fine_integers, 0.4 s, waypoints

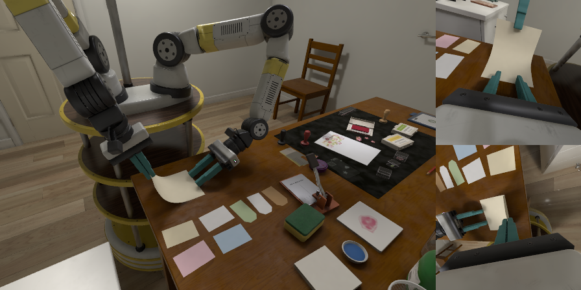R 462 -92 99, -1 32 -95, 1 -95 -32, 2. L 460 53 17, 1 -89 -46, -100 -1 0, 40. Camera 996 -189 527, -72 43 -55, 51 86 1
46248,-9224,9897,-28126,-129,130,153,45985,5304,1656,15601,-15508,9503,4010

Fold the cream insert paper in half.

46149,-6421,10863,-31208,-243,158,22,45947,5413,1157,15730,-15604,9385,4011
